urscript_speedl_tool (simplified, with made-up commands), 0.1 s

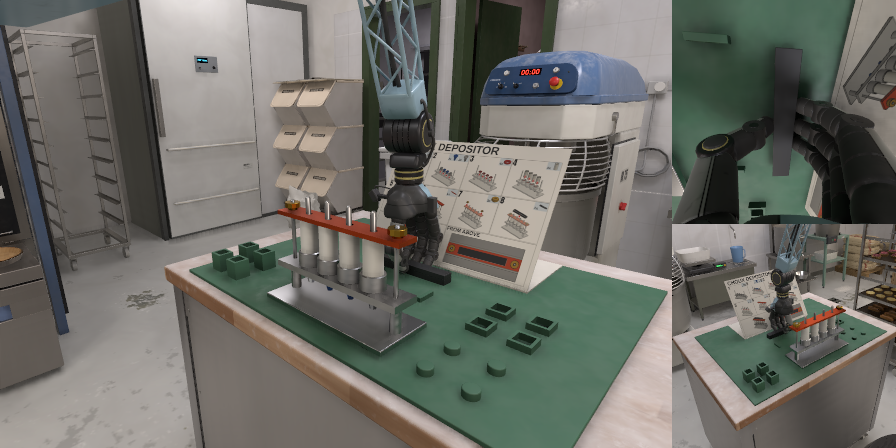R 155 342 864, 4 100 3, 71 -5 70, 23, tips 0 -24 175, 30 22 178, 0 22 177, -30 22 178. Camera 1277, -1 28 96, 100 2 0

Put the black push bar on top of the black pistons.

speedl(in_tool([0.000, 0.001, -0.020, 0.00, 0.00, 0.00]), a=5)
rq_move(242)
set_thumb([0.000, 0.000, 0.000])
set_index([0.000, 0.000, 0.000])
set_middle([0.000, 0.000, 0.000])
set_ring([0.000, 0.000, 0.000])
